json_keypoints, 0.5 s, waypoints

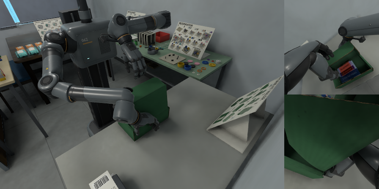R 648 -67 867, 0 0 -100, 10 99 0, 68, tips 17 5 124, 27 89 125, 6 89 124, -16 89 121. L 502 -10 1104, -1 0 -100, -100 0 1, 49, tips 17 -14 123, 27 -80 125, 6 -80 125, -16 -80 121. Base. Camera 1012 -361 1458, -62 48 -62, 64 77 -4
{"right": {"points": [648.5, -66.7, 987.3, 643.4, -110.2, 867.3, 652.6, -22.9, 867.4], "thumb": [17.0, 4.7, 123.6], "index": [27.4, 88.9, 125.0], "middle": [5.6, 89.1, 124.3], "ring": [-16.4, 89.2, 121.2]}, "left": {"points": [503.1, -10.2, 1223.6, 467.8, -9.8, 1103.7, 537.2, -10.1, 1103.4], "thumb": [16.9, -14.0, 123.5], "index": [26.5, -79.8, 124.9], "middle": [5.6, -79.9, 124.6], "ring": [-15.6, -80.2, 121.2]}, "base": [0.0, 0.0, 0.000]}

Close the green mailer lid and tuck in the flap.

{"right": {"points": [648.2, -66.0, 987.6, 642.8, -110.0, 867.7, 653.1, -22.2, 867.5], "thumb": [17.1, 4.3, 123.6], "index": [27.8, 89.1, 125.0], "middle": [5.6, 89.3, 124.3], "ring": [-16.8, 89.4, 121.2]}, "left": {"points": [599.4, -8.6, 1193.2, 545.6, -7.8, 1080.4, 614.0, -8.4, 1069.1], "thumb": [16.7, -13.5, 123.6], "index": [26.9, -79.6, 125.1], "middle": [5.6, -79.5, 124.3], "ring": [-16.0, -80.0, 121.2]}, "base": [0.3, 0.0, 0.000]}
